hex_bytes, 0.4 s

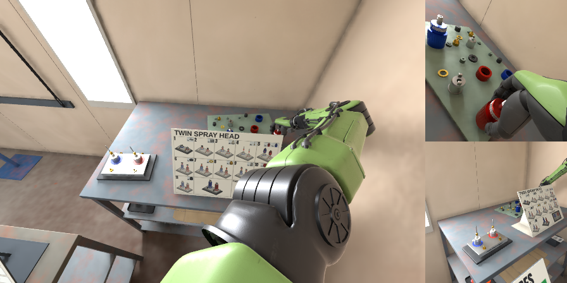R 344 657 598, 0 100 0, -41 0 91, 37, tips 15 20 124, 24 73 125, 6 73 125, -10 43 56. Base. Head -52 50. Camera 1556, 0 77 64, 100 0 0

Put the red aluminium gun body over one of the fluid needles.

8048005B4800800800C54800800800800800800800800800800800800800800800800800
